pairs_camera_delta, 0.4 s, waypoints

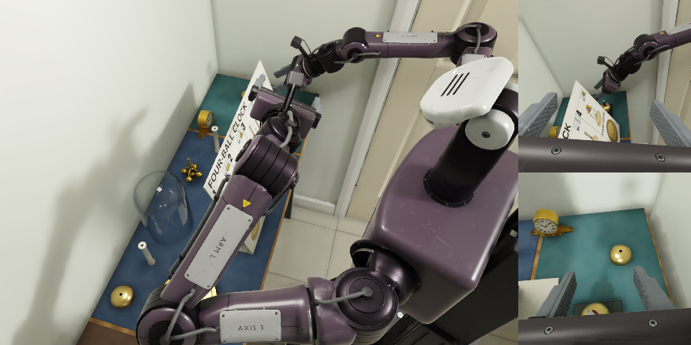R 50 -282 1283, -73 19 66, 29 -78 55, 68. L 60 -163 834, 16 -55 82, 93 37 7, 110. Base. Camera 1017, 0 -57 -82

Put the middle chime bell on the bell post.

R: position x=-57 y=-19 z=+54 rotation rx=-2.2 ry=+7.7 rz=-0.4 | L: position x=+0 y=-1 z=+1 | base forward=+0 left=+0 turn_left=+0.0
